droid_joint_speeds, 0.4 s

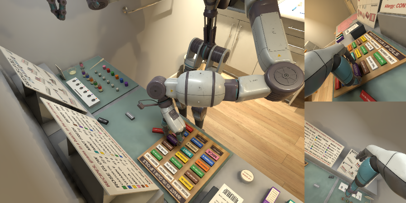R joints 90 32 -43 107 53 -113 50, 696 -121 548, 0 0 -100, 100 0 0, 119, tips 21 -13 152, 30 130 154, 6 130 155. L joints 67 44 -76 103 41 -114 141, 621 286 54, 1 0 -100, -4 -100 0, 34, tips 22 -21 153, 22 -94 154, 9 -56 78. Torso joints 545. Camera 1001 578 782, -47 -52 -71, -71 70 -4

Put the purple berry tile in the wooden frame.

[0.00, 0.00, 0.00, 0.00, 0.00, 0.00, 0.00, 0.00, 0.000, 0.000, 0.000, 0.000, 0.000, 0.000, 0.000, 0.000, 0.000, -0.01, 0.00, 0.01, 0.00, 0.00, 0.00, 0.02, 0.84, 0.000, 0.000, 0.000, 0.000, 0.000, 0.000, 0.000, 0.000, 0.000, 0.000]
